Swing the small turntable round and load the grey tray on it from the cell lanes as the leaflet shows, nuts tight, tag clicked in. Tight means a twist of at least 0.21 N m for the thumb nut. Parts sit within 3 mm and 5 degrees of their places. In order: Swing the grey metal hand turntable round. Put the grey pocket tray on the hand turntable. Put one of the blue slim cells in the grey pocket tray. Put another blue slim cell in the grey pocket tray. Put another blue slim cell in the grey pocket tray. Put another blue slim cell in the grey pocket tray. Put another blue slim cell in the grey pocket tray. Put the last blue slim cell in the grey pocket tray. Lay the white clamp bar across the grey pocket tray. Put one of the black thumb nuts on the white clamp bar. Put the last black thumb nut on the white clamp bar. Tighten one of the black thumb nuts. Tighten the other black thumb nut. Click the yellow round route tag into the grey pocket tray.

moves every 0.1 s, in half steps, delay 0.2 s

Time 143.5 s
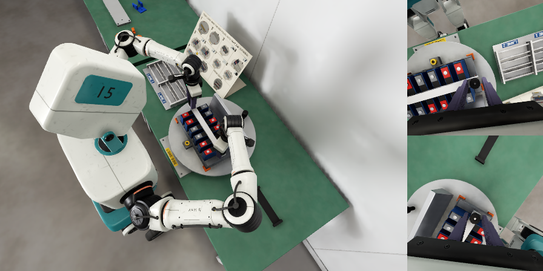C564 R537732341500600500456500410041e537649267 L502732405500600500446500584042e434672437

R500500500500390500500 L500498500500390500500
R500500500500390500500 L500500500500390500500
R500500500500390500500e508516499 L500500500500390500500e497486498
R501500498500390500500 L500500500498390499500
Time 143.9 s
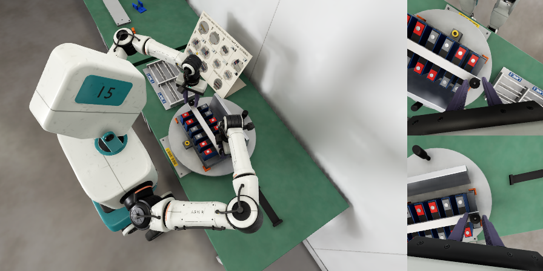C564 R537732341500600500537500407041e540655267 L501732405500600500401500517042e434669437

R500500500500390500500 L500500500500390497500
R500502500499390502500e507516500 L500500500500390500500
R500500500499390502500 L500498500500390500500
R500500500500390500500 L500500500500390500500e497478493
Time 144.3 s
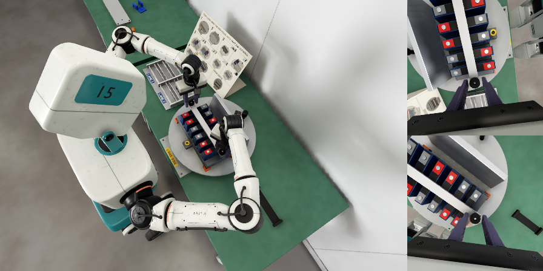C564 R537732341500600500594500465041e541658266 L501732405500600500421500439042e433666436

R500500500502390501500 L500502500500390500500
R500500500502390501500e504514498 L502498501500390500500
R500500500500390500500 L500500500500390500500
R500500500500390500500 L500500500500390500500
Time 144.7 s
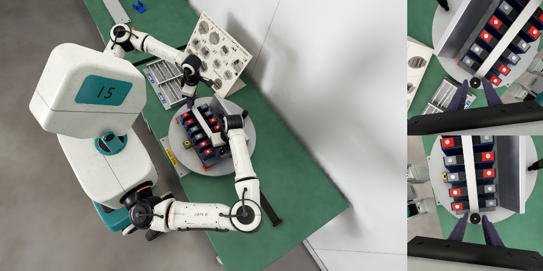C564 R537732341500600500589500545041e543662266 L502732405500600500492500400042e433662435

R500500500500390500500e504512501 L500500500500390500500
R500500500500390500500 L500498500500390500500
R500500500500390500500 L498500499500390500500
R500502500500390500500 L500500500500390500500e496478492
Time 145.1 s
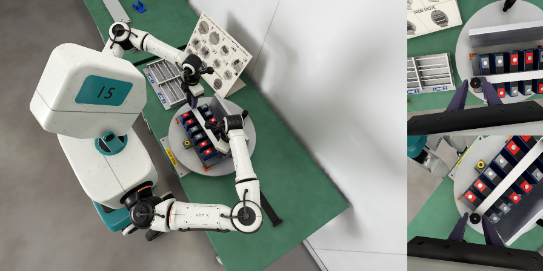C564 R537732341500600500527500596041e544665266 L502732405500600500569500427042e432659434

R500500500500390500500 L500500500500390500500
R500500500500390500500e502506504 L500500500500390500500
R500500500500390500500 L500500500500390500500
R500500500500390500500 L500500500500390500500
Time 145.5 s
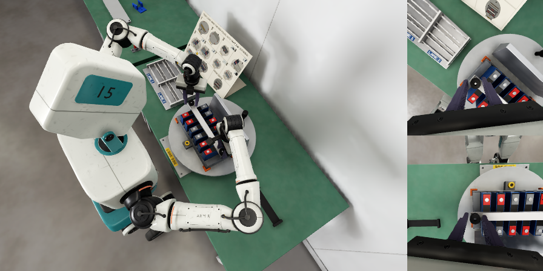C564 R537732341500600500447500585041e544668266 L501732405500600500600500502042e432655432

R500500500500398500500 L500500500500398500500
R500500500500436500500 L500500500500436500500
L500500500500476500500
hold
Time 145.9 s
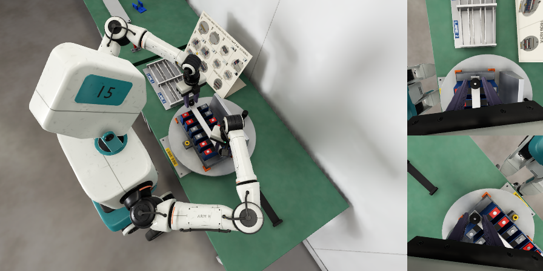C564 R537732341500600500405500531041e545670266 L501732405500600500576500565042e432651430

R500500500498500499484 L500500500500500500484
hold
R500500500500500500500
hold
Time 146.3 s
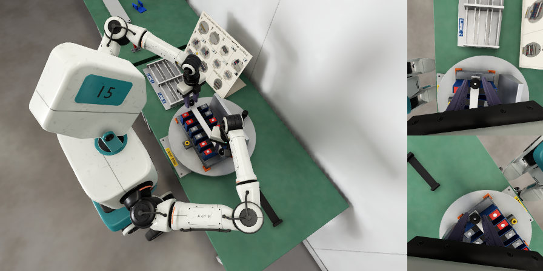C564 R537732341500600499405501530041e545670267 L501732405500600500575500567042e432651430

hold
hold
R500500500500500500497 L500500500500502500496
hold
L500500500500500500500
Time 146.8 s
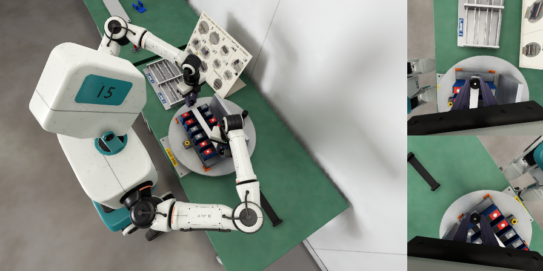C564 R537732341500600500405500530027e545670267 L501732405500600500575500566028e432651430

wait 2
R500500500500546500500e497488498 L500500500500546500500
R500500500500592500500 L500500500500592500500e501512506
R500500500500610500500 L500500500500608500500
R500500500500610500500 L498498499500610500500
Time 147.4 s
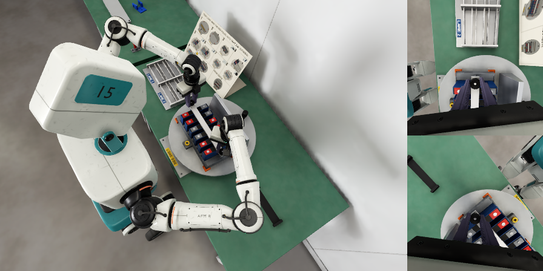C564 R537732341500600500414500551027e545668266 L502732405500600500589500546028e432653431

R500500500500610500500 L498498499500610500500
R500500500500610500500e496484499 L498498499500610500500
R500500500500612500500 L498498499500610500500
R500500500498612499500 L498498499500610500500
